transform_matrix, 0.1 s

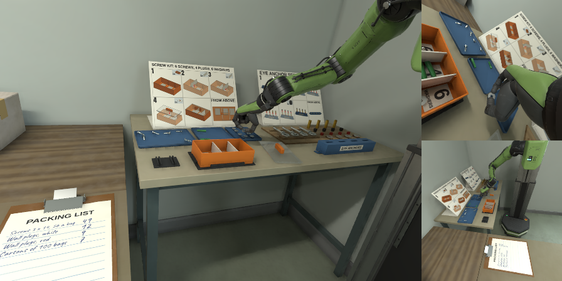R 305 -453 865, -10 -19 -98, 66 -75 8, 4, tips 18 32 107, 19 58 107, 6 45 63, -11 43 56. Base. Camera 608 359 1156, -20 -91 -37, -98 17 11
matrix: 0.749 0.656 -0.097 0.305 0.633 -0.751 -0.188 -0.453 -0.196 0.079 -0.977 0.865; gripper: 0.004; thumb: 0.018 0.032 0.107; index: 0.019 0.058 0.107; middle: 0.006 0.045 0.063; ring: -0.011 0.043 0.056
base: 0.000 0.000 0.000

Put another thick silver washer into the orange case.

matrix: 0.843 0.529 -0.098 0.320 0.525 -0.849 -0.064 -0.403 -0.117 0.002 -0.993 0.864; gripper: 0.000; thumb: 0.018 0.037 0.104; index: 0.019 0.054 0.106
